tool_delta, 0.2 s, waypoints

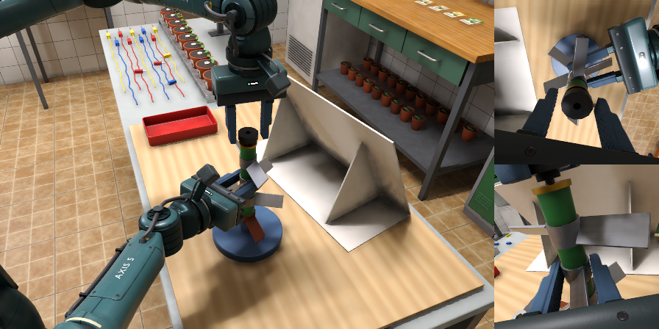R 1 486 548, 62 17 77, 78 0 -63, 33. L 4 379 551, 0 100 0, -97 0 -26, 46. Camera 656, 0 63 77, 100 0 0

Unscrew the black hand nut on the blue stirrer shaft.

R500500500500500500467 L500500500500500555500
